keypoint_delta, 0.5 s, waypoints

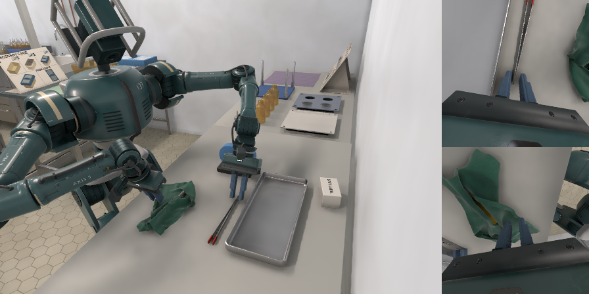R -219 527 676, 16 92 35, -91 0 41, 16. L 22 540 687, -19 88 -43, -91 0 41, 17. Base. Camera 1440, -2 48 88, 100 5 0

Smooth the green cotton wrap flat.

R494469487504500500496500503 L501471510
